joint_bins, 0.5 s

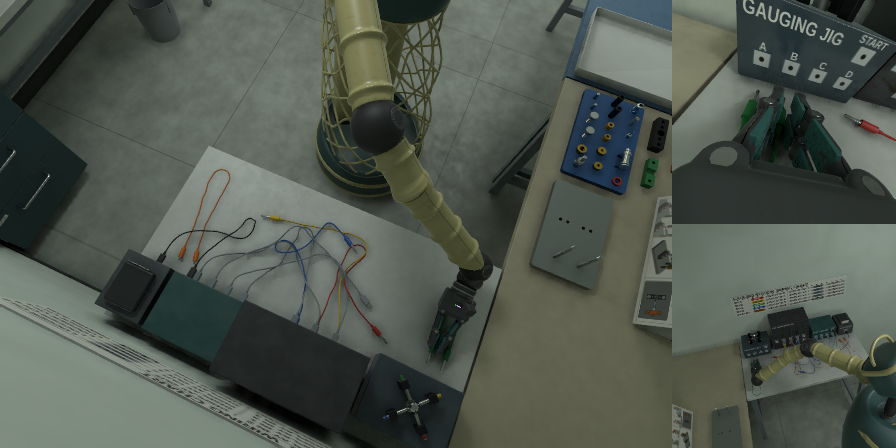R joints 80 14 47 56 32 73 129, 1029 -284 30, 64 -69 -34, -73 -68 0, 13. Torso joints 831. Base. Camera 983 -580 1175, -30 13 -95, 34 94 2

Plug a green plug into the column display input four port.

138 134 129 145 129 135 127 16 128 128 128 128
